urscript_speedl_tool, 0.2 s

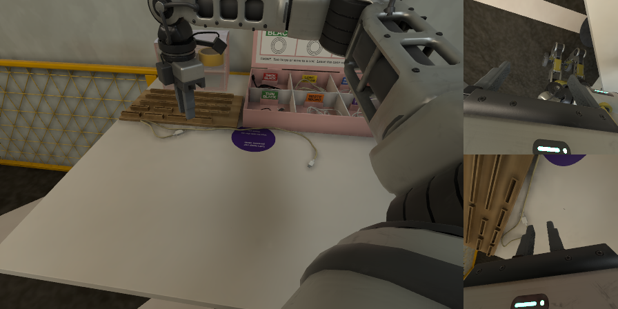R -105 267 451, -2 100 2, 59 3 -81, 24. L -377 -48 -146, 0 100 0, 77 0 64, 110. Base. Head -40 42. Camera 363, 0 67 74, 100 0 0

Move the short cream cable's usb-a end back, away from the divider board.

speedl(in_tool([-0.145, -0.174, 0.045, -0.10, 0.01, 0.22]), a=5) # right
rq_move(199) # right
speedl(in_tool([0.000, 0.000, 0.000, 0.00, 0.00, 0.00]), a=5) # left
rq_move(0) # left
set_base([0.000, 0.000, 0.00])
set_head([0.00, 0.00])
